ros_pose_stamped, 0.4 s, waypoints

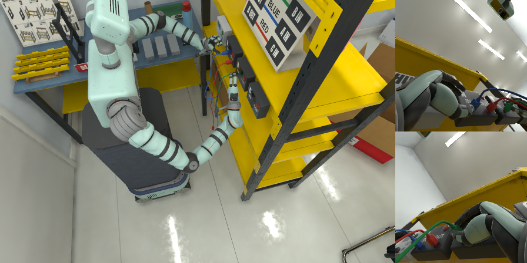R 515 -35 1064, 25 96 14, 1 -14 99, 9, tips 14 30 104, 18 51 105, 4 53 105. L 512 164 1062, 24 -97 6, 0 -7 -100, 32, tips 12 -18 104, 17 -62 105, 3 -62 106. Base. Camera 229 -717 1829, 8 50 -86, 97 -23 -5
right_pose: {position: {x: 0.5155, y: -0.0351, z: 1.0637}, orientation: {x: 0.097, y: 0.650, z: 0.750, w: 0.078}}
right_gripper: {position: 0.0093}
right_thumb: {thumb_x: 0.0138, thumb_y: 0.0298, thumb_z: 0.1036}
right_index: {index_x: 0.0179, index_y: 0.0509, index_z: 0.1053}
right_middle: {middle_x: 0.0044, middle_y: 0.0526, middle_z: 0.1050}
left_pose: {position: {x: 0.5124, y: 0.1642, z: 1.0617}, orientation: {x: -0.088, y: 0.678, z: -0.725, w: 0.084}}
left_gripper: {position: 0.0316}
left_thumb: {thumb_x: 0.0125, thumb_y: -0.0176, thumb_z: 0.1040}
left_index: {index_x: 0.0172, index_y: -0.0616, index_z: 0.1054}
left_middle: {middle_x: 0.0029, middle_y: -0.0620, middle_z: 0.1058}
base: {forward: 0.0000, left: 0.0000, turn_left: 0.000}

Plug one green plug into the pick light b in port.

right_pose: {position: {x: 0.5170, y: -0.0375, z: 1.0637}, orientation: {x: 0.097, y: 0.649, z: 0.750, w: 0.078}}
right_gripper: {position: 0.0000}
right_thumb: {thumb_x: 0.0135, thumb_y: 0.0448, thumb_z: 0.0981}
right_index: {index_x: 0.0176, index_y: 0.0408, index_z: 0.1011}
right_middle: {middle_x: 0.0044, middle_y: 0.0474, middle_z: 0.1025}
left_pose: {position: {x: 0.5125, y: 0.1646, z: 1.0612}, orientation: {x: -0.086, y: 0.679, z: -0.724, w: 0.087}}
left_gripper: {position: 0.0318}
left_thumb: {thumb_x: 0.0126, thumb_y: -0.0174, thumb_z: 0.1041}
left_index: {index_x: 0.0170, index_y: -0.0620, index_z: 0.1054}
left_middle: {middle_x: 0.0030, middle_y: -0.0612, middle_z: 0.1057}
base: {forward: -0.0001, left: 0.0002, turn_left: 0.000}
